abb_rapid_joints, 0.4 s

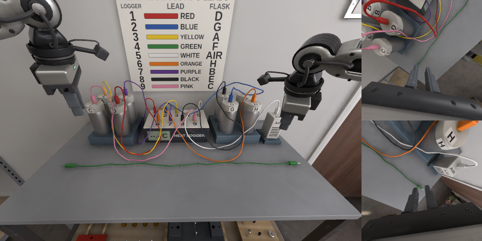R joints 124 58 -112 103 -91 92 -14, 472 -341 966, 23 -24 -94, 78 -54 33, 18. L joints 118 47 -93 95 -81 105 -23, 466 251 1033, 16 12 -98, -92 -33 -20, 18. Torso joints 297. Base. Head -3 31. Camera 130 -4 1193, 85 -4 -52, -4 -100 0
T_ROB_R: MoveAbsJ [123.8,58.5,-112.2,102.8,-91.2,92.5,-14.1], vmax, fine, tool0;
T_ROB_R: g_MoveTo 17.9;
T_ROB_L: MoveAbsJ [118.3,47.0,-93.1,95.2,-81.1,104.7,-22.7], vmax, fine, tool0;
T_ROB_L: g_MoveTo 17.9;
Set_torso [297.1];
Set_base [0.0,0.0,0.0];
Set_head [-2.5,31.5];

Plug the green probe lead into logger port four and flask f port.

T_ROB_R: MoveAbsJ [121.1,58.1,-117.5,102.4,-96.1,95.7,-27.3], vmax, fine, tool0;
T_ROB_L: MoveAbsJ [121.4,52.0,-106.5,97.6,-87.6,104.9,-37.1], vmax, fine, tool0;
Set_head [-2.4,31.6];
